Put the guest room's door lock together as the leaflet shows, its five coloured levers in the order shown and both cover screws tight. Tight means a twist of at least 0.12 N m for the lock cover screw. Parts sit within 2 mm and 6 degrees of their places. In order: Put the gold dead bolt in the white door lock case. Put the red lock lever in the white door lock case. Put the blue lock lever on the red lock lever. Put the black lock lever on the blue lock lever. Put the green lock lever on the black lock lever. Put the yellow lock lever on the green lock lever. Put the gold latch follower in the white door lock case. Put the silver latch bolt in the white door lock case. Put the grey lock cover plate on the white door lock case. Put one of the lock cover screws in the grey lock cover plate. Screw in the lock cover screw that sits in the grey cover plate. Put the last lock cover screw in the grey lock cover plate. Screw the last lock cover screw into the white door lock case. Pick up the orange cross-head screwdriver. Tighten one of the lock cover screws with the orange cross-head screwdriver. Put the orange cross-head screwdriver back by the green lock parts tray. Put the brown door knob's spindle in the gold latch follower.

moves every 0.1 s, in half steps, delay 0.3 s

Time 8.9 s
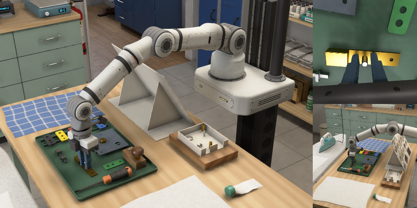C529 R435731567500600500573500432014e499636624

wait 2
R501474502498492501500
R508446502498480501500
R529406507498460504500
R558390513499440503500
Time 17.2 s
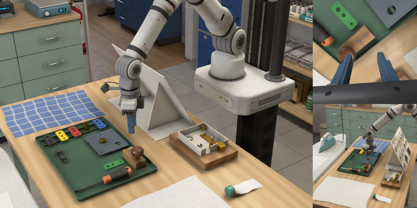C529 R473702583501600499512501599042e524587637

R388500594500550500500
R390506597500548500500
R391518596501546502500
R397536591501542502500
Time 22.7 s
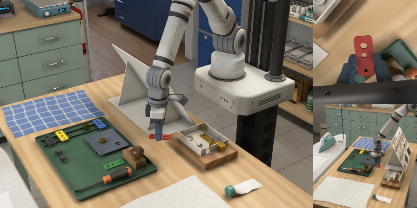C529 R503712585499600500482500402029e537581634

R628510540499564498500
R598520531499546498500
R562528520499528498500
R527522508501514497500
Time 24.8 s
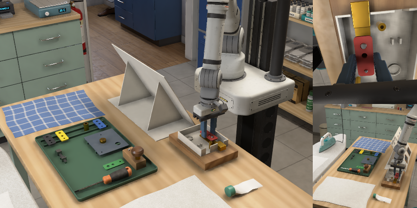C529 R545720598500600500415500447029e556576633

R500510500
R501508502
hold
hold
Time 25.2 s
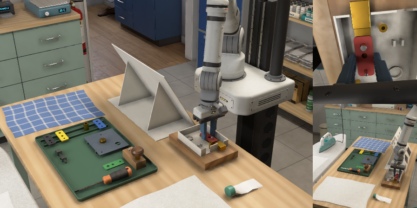C529 R545722598500600500415500447029e555577632

R500500500
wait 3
R500500500500500500515
R500500500500500500506
hold
hold
R500498500
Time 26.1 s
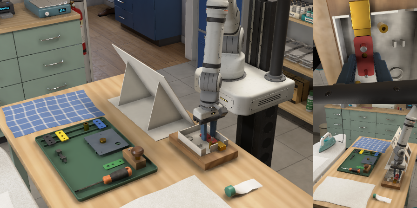C529 R545723598500600500415500447029e555577631

R500486500
R498468501
R475450496
R443440489
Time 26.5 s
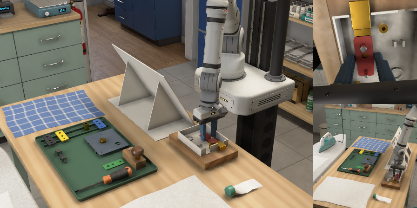C529 R545723598500600500415500447035e555577631

R403454479
R379480472
R366502470
R363510470
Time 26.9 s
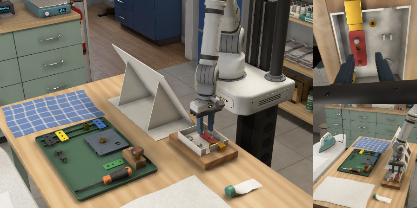C529 R540714597500600500415500447035e555573638

R362512475
R361514482
R363514497
R364516515499500503500
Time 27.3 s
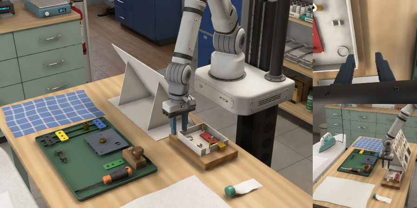C529 R515712591501600500415501447035e542577637

R370516542
R377516563
R391514583501500502500
R401514598
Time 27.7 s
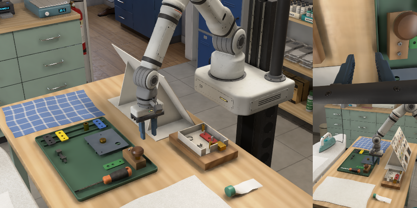C529 R487715590501600500415501447035e527586636

R411514606
R413514609
R415512610
R421512607501500502500
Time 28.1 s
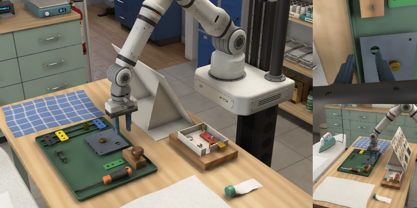C529 R464718605501600500415501447035e514591643

R435510588
R451508564
R474504535
R490502515
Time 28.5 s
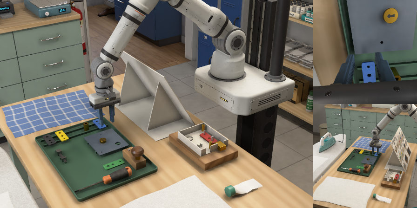C529 R446721627501600499415500447035e503594655

R498498501501500502500
hold
hold
hold
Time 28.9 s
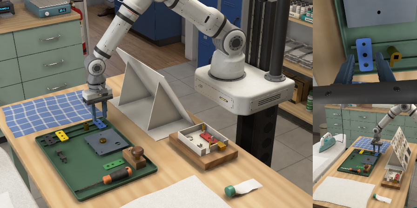C529 R440722636500600499415500447035e500596660

R498516505
R497532511500498500500
R497542511
R496538505
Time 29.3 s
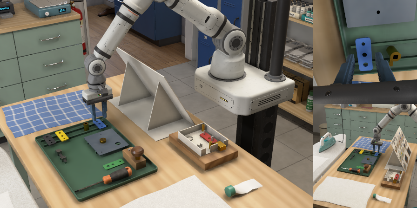C529 R440722635500600500415500447035e500596659

R498524501
hold
hold
R501498502500500500485
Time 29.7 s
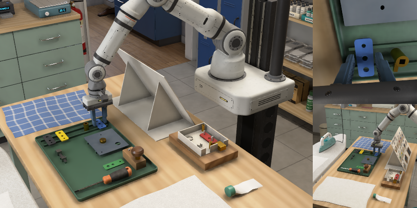C529 R439729637500600500416500446035e496600659

hold
hold
hold
hold
hold
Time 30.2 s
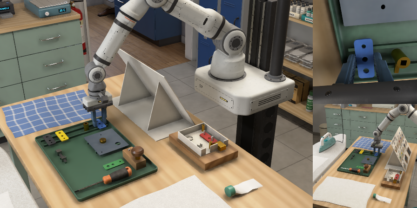C529 R439730637500600500416500446030e496601659

R500474500
R502444499500496500500
R506404494500482500500
R513380486500464500500
R525372467500448500500
